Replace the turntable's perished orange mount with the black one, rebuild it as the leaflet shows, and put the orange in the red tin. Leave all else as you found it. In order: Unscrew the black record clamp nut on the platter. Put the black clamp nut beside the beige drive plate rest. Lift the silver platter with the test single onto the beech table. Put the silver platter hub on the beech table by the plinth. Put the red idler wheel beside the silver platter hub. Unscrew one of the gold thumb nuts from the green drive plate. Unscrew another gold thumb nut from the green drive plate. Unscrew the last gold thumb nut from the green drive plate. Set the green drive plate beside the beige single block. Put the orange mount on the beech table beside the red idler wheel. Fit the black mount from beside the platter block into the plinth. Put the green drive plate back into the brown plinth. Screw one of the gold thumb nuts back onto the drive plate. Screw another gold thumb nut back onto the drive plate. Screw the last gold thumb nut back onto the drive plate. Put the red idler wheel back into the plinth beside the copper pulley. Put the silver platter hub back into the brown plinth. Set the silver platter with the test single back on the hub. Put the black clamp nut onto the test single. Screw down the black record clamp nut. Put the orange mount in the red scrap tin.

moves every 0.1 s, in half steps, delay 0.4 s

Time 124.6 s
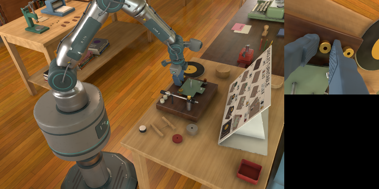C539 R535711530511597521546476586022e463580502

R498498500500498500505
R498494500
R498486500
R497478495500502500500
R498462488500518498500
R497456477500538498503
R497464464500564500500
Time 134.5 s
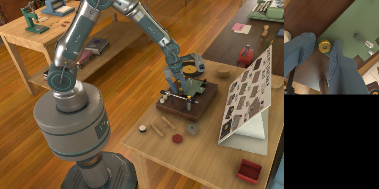C539 R535707502523597496595476480029e456573496

R494500496498528500484
R496502499
R496504499
hold
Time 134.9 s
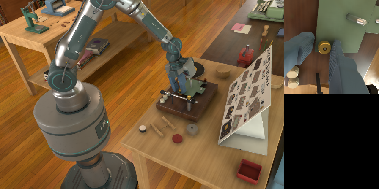C539 R534707501518597483569476432025e458575499

R496504499500500500493
R496504499500500500504
hold
hold
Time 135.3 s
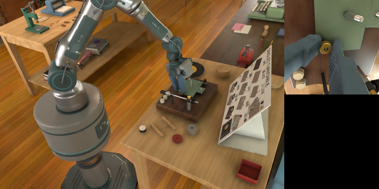C539 R534707501516597482565476428019e459576500

hold
R498502502500458500500
R501502506500416500500
R501502506500406500500
R499500506500414500504
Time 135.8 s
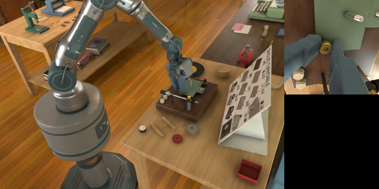C539 R534707501516597482565476428019e459575500

R498500506501420498500
R498500505501422498500
R496500507498422499500
R495500506498420499500
